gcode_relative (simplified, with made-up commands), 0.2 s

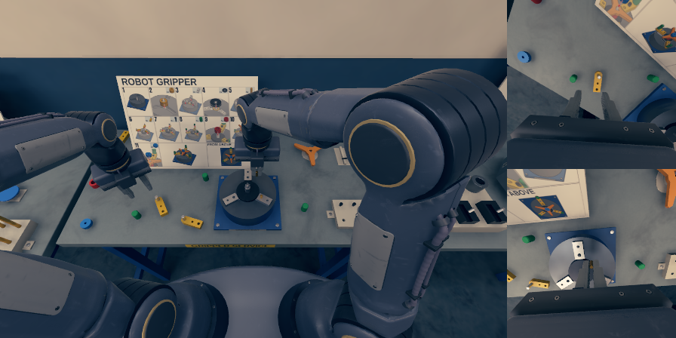R 414 -10 118, 0 -1 -100, -1 -100 1, 6. L 351 307 122, 0 0 -100, 51 -86 0, 38. Base. Head 0 54. Camera 45 1 646, 58 0 -81, 0 -100 0

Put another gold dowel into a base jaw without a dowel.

T1 G91 G1 X6.3 Y20.0 Z-9.9 A0.0 B0.0 C0.0 S0.4
T2 G91 G1 X0.0 Y0.4 Z-0.1
